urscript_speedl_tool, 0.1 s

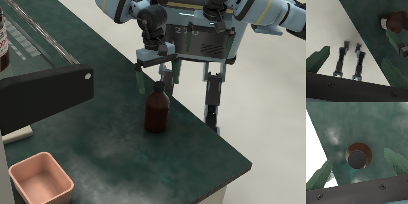R 83 892 1132, 17 94 -30, -87 0 -49, 110. L 226 798 1202, 0 100 0, -99 0 12, 110. Camera 1067, 5 65 76, 100 -7 0

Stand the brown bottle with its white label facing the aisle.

speedl(in_tool([-0.005, -0.004, -0.071, 0.00, 0.00, 0.00]), a=5) # right
rq_move(0) # right
speedl(in_tool([0.000, 0.000, 0.000, 0.00, 0.00, 0.00]), a=5) # left
rq_move(0) # left
